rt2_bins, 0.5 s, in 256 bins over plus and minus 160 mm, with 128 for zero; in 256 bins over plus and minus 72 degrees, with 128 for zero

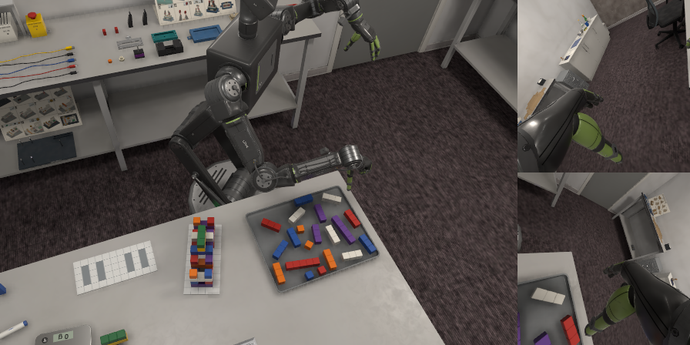R 538 -98 159, 23 -10 -97, 8 99 -9, 96, tips 15 -12 123, 23 106 124, 6 106 125, -10 40 66, -21 39 60. L 369 345 366, 0 0 -100, -100 0 0, 96, tips 15 12 123, 21 -106 124, 4 -106 125, -13 -107 122, -28 -104 102. Base. Camera 542 -1142 1469, -21 55 -81, 90 42 6

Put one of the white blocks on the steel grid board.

0 93 122 112 136 148 149 0 128 128 128 128 128 128 128 128 128 128 128 128 128 128 128 128 128 128 128 128 128 0 128 128 128 128 128 128 128 128 128 128 128 128 128 128 128 128 128 128
